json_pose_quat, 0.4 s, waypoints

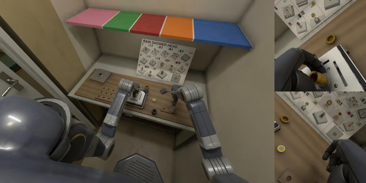R 521 -29 143, 0 -1 -100, 97 25 0, 32, tips 16 14 108, 16 79 109, 6 44 74, -10 40 66, -21 39 60. L 515 217 64, -3 1 -100, -99 -12 2, 27, tips 16 -25 124, 24 -67 125, 7 -67 125, -10 -43 56, -22 -42 51. Camera 102 29 689, 56 24 -79, 39 -92 0
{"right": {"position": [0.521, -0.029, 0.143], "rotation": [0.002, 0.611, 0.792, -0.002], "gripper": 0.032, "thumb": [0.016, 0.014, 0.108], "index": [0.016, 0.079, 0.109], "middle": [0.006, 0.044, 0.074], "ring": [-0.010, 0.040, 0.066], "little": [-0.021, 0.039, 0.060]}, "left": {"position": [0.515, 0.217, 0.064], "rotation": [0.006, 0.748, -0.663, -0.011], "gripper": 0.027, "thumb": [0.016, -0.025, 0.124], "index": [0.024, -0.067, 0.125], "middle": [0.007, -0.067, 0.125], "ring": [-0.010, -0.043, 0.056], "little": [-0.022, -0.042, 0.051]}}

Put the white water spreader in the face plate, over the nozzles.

{"right": {"thumb": [0.015, 0.014, 0.108], "index": [0.016, 0.080, 0.109], "middle": [0.006, 0.043, 0.074], "ring": [-0.010, 0.040, 0.065]}, "left": {"position": [0.515, 0.217, 0.061], "rotation": [0.007, 0.749, -0.663, -0.012], "gripper": 0.012, "thumb": [0.017, -0.036, 0.121], "index": [0.022, -0.062, 0.123], "middle": [0.006, -0.061, 0.123], "little": [-0.021, -0.042, 0.051]}}
